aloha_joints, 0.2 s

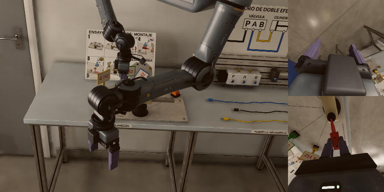R joints -3 59 -68 123 -34 -61 152, 104 -226 183, 0 0 -100, 68 73 0, 23. L joints 15 -2 -8 80 3 -95 6, 518 183 242, 0 0 -100, 0 -100 0, 94. Torso joints 786. Base. Camera 949 779 925, -60 -61 -53, -74 67 7
[0.267, -0.034, -0.136, 1.388, 0.044, -1.658, 0.096, 1.00, -0.059, 1.031, -1.185, 2.154, -0.595, -1.071, 2.657, 0.25, 0.786, 0.000, 0.000, 0.000]

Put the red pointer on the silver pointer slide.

[0.267, -0.034, -0.137, 1.388, 0.044, -1.657, 0.096, 1.00, -0.036, 0.986, -1.421, 2.168, -0.216, -1.174, 2.432, 0.15, 0.786, 0.000, 0.000, 0.000]
